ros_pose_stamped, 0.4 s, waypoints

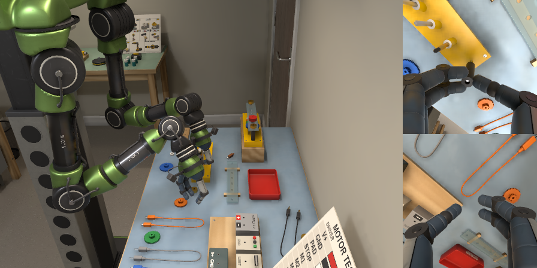R 373 -163 116, 0 -1 -100, -77 64 -1, 24, tips 0 -21 146, 12 20 146, -12 20 146. L 375 65 82, -7 6 -100, 69 -72 -10, 5, tips 0 12 129, 12 -11 130, -12 -11 130. Base. Camera 499 -1005 851, -9 85 -51, 100 7 -5
right_pose: {position: {x: 0.3733, y: -0.1629, z: 0.1162}, orientation: {x: 0.424, y: -0.906, z: 0.004, w: 0.000}}
right_gripper: {position: 0.0239}
right_thumb: {thumb_x: 0.0000, thumb_y: -0.0209, thumb_z: 0.1456}
right_index: {index_x: 0.0115, index_y: 0.0203, index_z: 0.1464}
right_middle: {middle_x: -0.0115, middle_y: 0.0199, middle_z: 0.1463}
left_pose: {position: {x: 0.3749, y: 0.0649, z: 0.0817}, orientation: {x: -0.927, y: -0.372, z: 0.022, w: 0.043}}
left_gripper: {position: 0.0054}
left_thumb: {thumb_x: 0.0000, thumb_y: 0.0115, thumb_z: 0.1295}
left_index: {index_x: 0.0115, index_y: -0.0107, index_z: 0.1301}
left_middle: {middle_x: -0.0115, middle_y: -0.0112, middle_z: 0.1303}
base: {forward: 0.0000, left: 0.0000, turn_left: 0.000}

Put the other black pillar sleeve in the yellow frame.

right_pose: {position: {x: 0.3733, y: -0.1633, z: 0.1169}, orientation: {x: 0.424, y: -0.906, z: 0.004, w: 0.000}}
right_gripper: {position: 0.0240}
right_thumb: {thumb_x: 0.0000, thumb_y: -0.0208, thumb_z: 0.1455}
right_index: {index_x: 0.0115, index_y: 0.0208, index_z: 0.1464}
right_middle: {middle_x: -0.0115, middle_y: 0.0204, middle_z: 0.1464}
left_pose: {position: {x: 0.3748, y: 0.0644, z: 0.0707}, orientation: {x: -0.927, y: -0.372, z: 0.022, w: 0.043}}
left_gripper: {position: 0.0000}
left_thumb: {thumb_x: 0.0000, thumb_y: 0.0075, thumb_z: 0.1275}
left_index: {index_x: 0.0115, index_y: -0.0084, index_z: 0.1290}
left_middle: {middle_x: -0.0115, middle_y: -0.0065, middle_z: 0.1285}
base: {forward: 0.0001, left: 0.0004, turn_left: 0.000}
